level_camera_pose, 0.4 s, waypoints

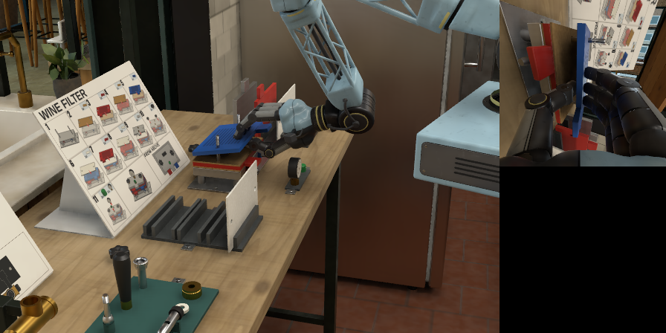R -20 576 1553, -91 30 30, -28 -95 9, 4, tips 0 -18 176, 30 9 178, 0 10 177, -30 10 177. Camera 684, -1 39 92, 100 2 0
R495644638409530530472405509004t500500500i500500500m500500500r500500500

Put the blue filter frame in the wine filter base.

R495644638411535529466406511005t500499500i500501500m500501500r500501500
